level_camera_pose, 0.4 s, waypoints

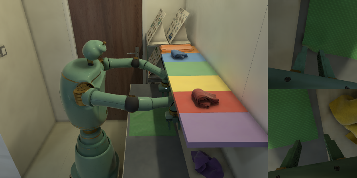R 237 861 1005, 5 100 0, 100 -5 -2, 51. L 232 867 1387, 2 100 0, -100 2 2, 24. Base. Camera 1767, -2 49 87, 100 3 0
R559715501505600500600495498051 L558717597502600500400502502024 B500500500

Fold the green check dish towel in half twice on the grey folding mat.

R560718501499600500600501498048 L560718596498600500400498503041
